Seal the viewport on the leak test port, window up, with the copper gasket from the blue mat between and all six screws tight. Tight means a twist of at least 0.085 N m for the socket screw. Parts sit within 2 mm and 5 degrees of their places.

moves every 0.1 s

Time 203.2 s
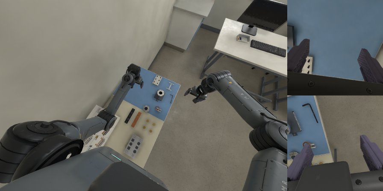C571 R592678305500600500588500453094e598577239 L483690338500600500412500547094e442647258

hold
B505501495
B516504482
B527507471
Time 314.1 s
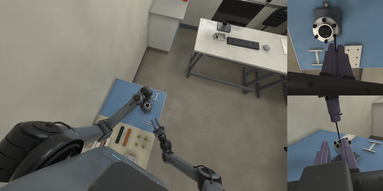C571 R519708270459500591591500541024e576641191 L503708310500600500414500552004e438650247

L501500500501447500500
L501500500501447500500
L501500500500448500500
L501500500500448500500
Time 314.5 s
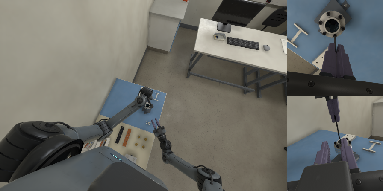C571 R519708270459500591591500541024e576641191 L503708310500600500407500464004e438650248

L501499500500448500500
L500500500500448500500
L501500501500448500500
L501500501500448500500
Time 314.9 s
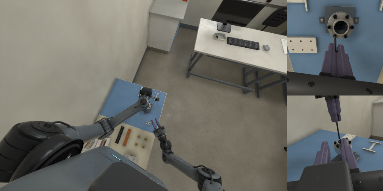C571 R519708270459500591591500541024e576641191 L503708310500600500452500412004e441649251

L500500501500448500500
L500500501500448500500
L500500501500448500500
L500500501500451500500e508498506
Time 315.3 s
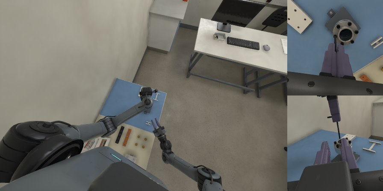C571 R519708270459500591591500541024e576641191 L504708310501600500539500408004e445648253

L500501500500470501500
L500503500500490501500
L500504500
L500505499
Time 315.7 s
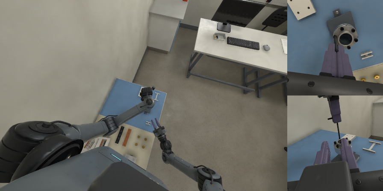C571 R519707270459500591591500541024e576641191 L504709310500600500563500422004e447648254

hold
L500501500
hold
hold
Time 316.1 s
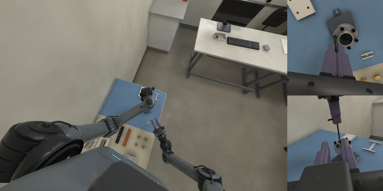C571 R519707270459500591591500541024e576641191 L504710310500600500562500422004e448648253

L500500500500523500500
L500500500500546500500
L499500500500554500500
L499500499500554500500
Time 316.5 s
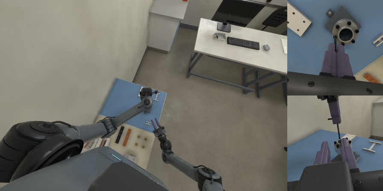C571 R519707270459500591591500541024e576641191 L504710310500600500513500401004e444649251

L499500500500554500500
L499500500500555500500
L499500500501555501500
L499500501501554501500
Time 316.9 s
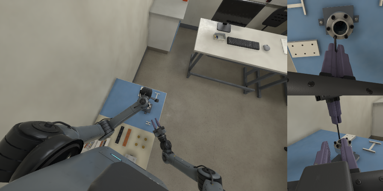C571 R519707270459500591591500541024e576641191 L504710310500600500435500424004e440649249

L498500501500554500500
L498500502500555500500
L499500502501555500500
L500500502501554500500
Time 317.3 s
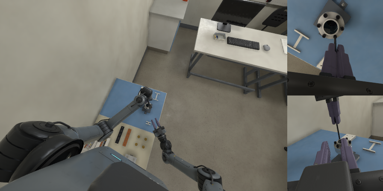C571 R519707270459500591591500541024e576641191 L503710310500600500400500496004e438650247

L500500502501554500500
L500500502501554500500
L501500501501554500500
L501500501500554500500
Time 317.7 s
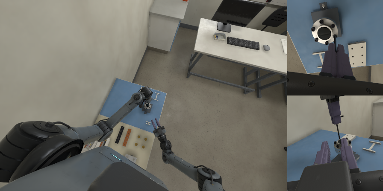C571 R519707270459500591591500541024e576641191 L503710310500600500422500563004e438650248

L501500501500554500500
L501500501500554500500
L501500500501554500500
L501500500501553500500
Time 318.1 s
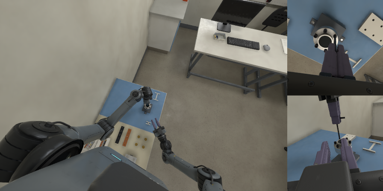C571 R519707270459500591591500541024e576641191 L504710310499600500505500600004e440649250

L500500500500554499500
L500500500500554500500e506497512
L500500500500553500500
L499500501500553500500
